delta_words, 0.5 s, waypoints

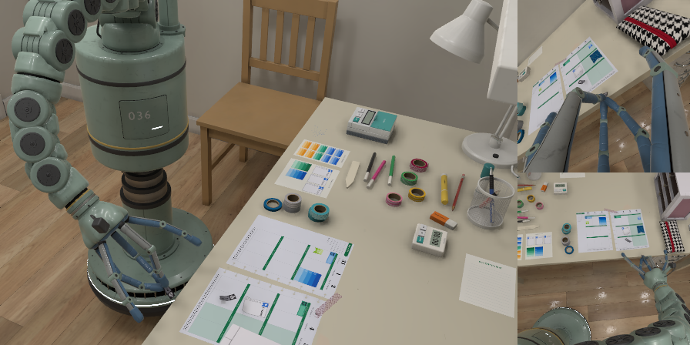R -154 765 692, 70 65 -30, -59 76 26, 0, tips 0 -4 192, 103 -33 189, 4 5 192, -4 5 193, -103 -33 189. Camera 807, 3 58 81, 100 -4 0

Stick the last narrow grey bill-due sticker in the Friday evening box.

R right 0 open 6t500515493i500500500m492488494r508487493l500500500
